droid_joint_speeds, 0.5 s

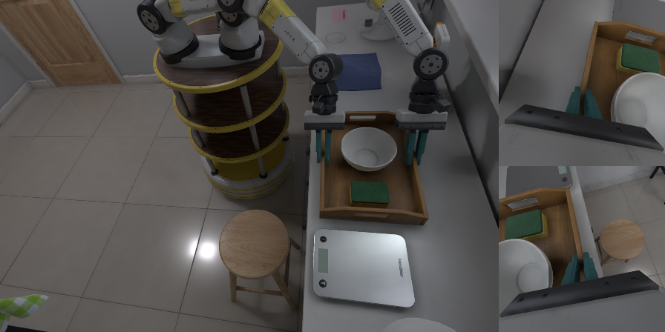R joints -71 80 -29 50 -4 46 67, 562 459 833, 51 0 -86, 0 -100 0, 11. L joints 63 53 10 70 23 36 -77, 563 708 833, 51 0 -86, 0 -100 0, 11. Camera 1106 441 1544, -56 -23 -79, -16 97 -17

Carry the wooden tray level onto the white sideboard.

[0.00, 0.01, 0.00, -0.02, 0.00, 0.02, 0.00, 0.66, 0.01, 0.00, 0.01, 0.00, 0.00, 0.00, -0.01, 0.66]
